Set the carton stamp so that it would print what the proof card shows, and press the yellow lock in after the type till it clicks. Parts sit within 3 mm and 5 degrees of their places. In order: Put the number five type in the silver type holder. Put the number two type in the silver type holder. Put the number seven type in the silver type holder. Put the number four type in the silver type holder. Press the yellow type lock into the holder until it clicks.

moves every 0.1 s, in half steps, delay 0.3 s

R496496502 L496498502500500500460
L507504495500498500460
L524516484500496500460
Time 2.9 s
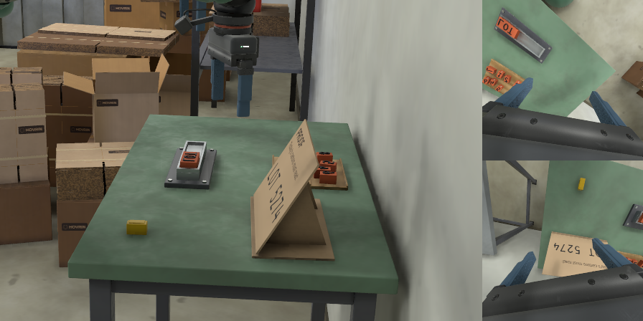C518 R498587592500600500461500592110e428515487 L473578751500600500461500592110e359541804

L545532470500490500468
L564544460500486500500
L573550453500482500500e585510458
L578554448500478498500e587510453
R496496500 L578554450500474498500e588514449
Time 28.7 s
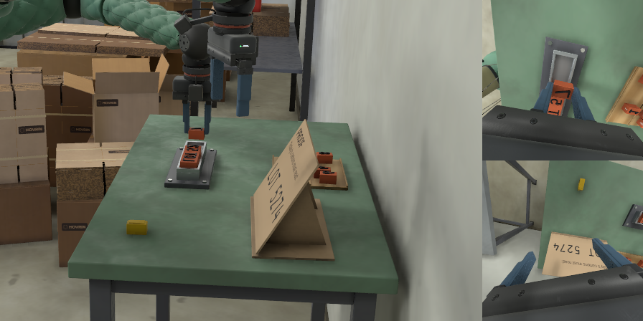C518 R498587592500600500461500592110e428515487 L479635710500600500600500495036e387567796

hold
hold
hold
hold
hold
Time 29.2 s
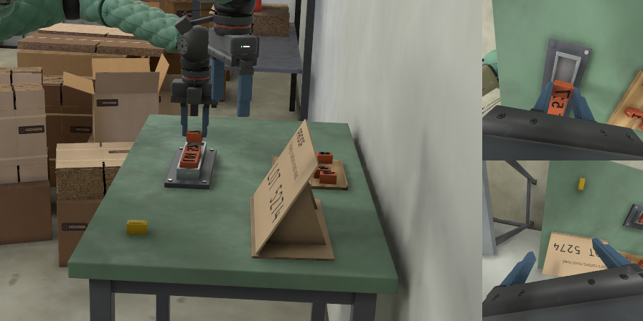C518 R499587592500600500461500592110e428515487 L478636710500600500600500496036e386568797

hold
hold
L498498500500498500500
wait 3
L496508502
L496518502500498500500
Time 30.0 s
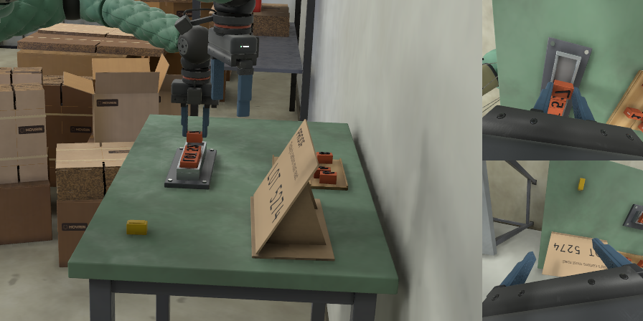C518 R498587592500600500461500592110e428515487 L478637710500600500600500497036e387568797

L498524502
L498520500
L498514500
L496512500
L496508498
L497506494
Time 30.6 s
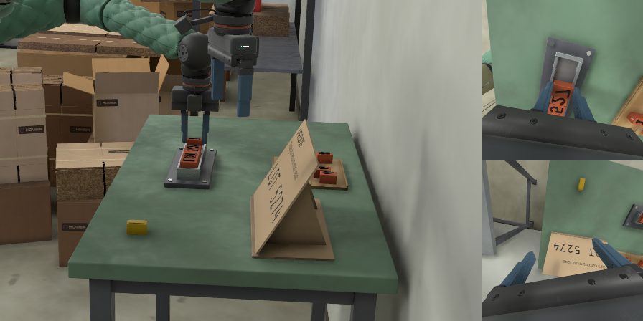C518 R499587592500600500461500592110e428515487 L478641710500600500600500498036e387570797

hold
hold
hold
hold
hold
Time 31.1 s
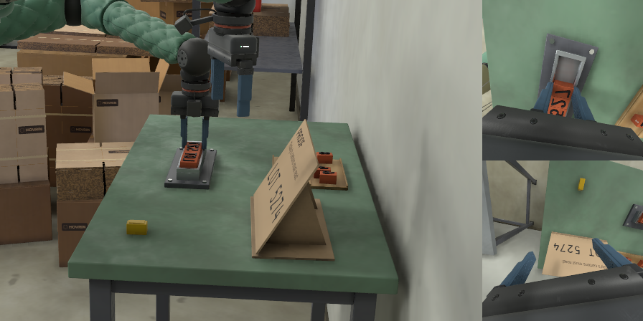C518 R498587592500600500461500592110e428515487 L478643709500600500600500498036e388572796

L498498500500500500519
hold
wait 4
L496484502
L498462502e505484494
L519446496e518474482
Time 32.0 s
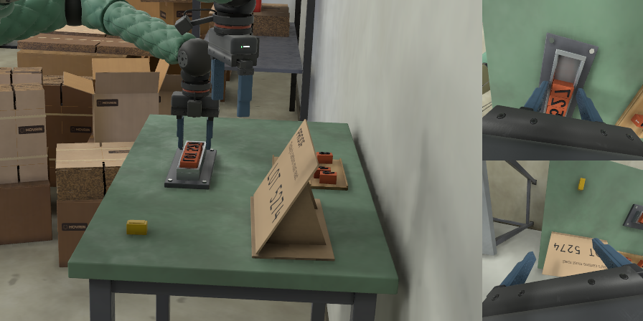C518 R499587592500600500461500592110e428515487 L478644709499600500600501498055e388572796

L554450483
L585466475
L603486472500502500500
L607502473e582514428
L607506473e580512422
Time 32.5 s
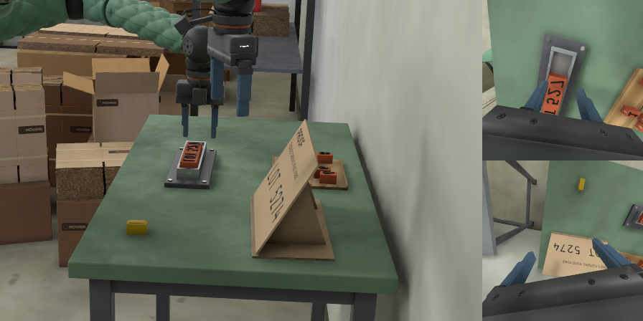C518 R498587592500600500461500592110e428515487 L483635708500600500600500497055e391567793

L608502471e581516416
L608504471e577522411
L610504469500502496500e580526404
L608506471e577530399
L608506471e574526391
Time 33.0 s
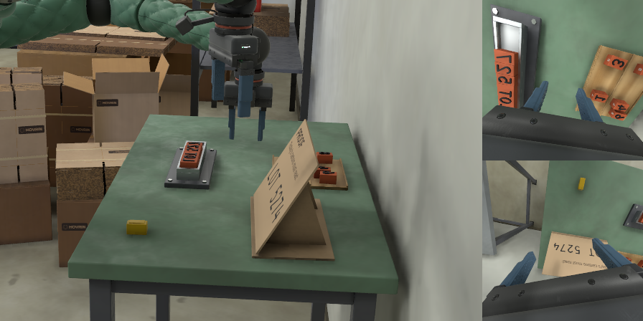C518 R499587592500600500461500592110e428515488 L511635700499600500600501497055e410568776

L607508473e573528381
L595510476
L578516480
L556522486
L527526495
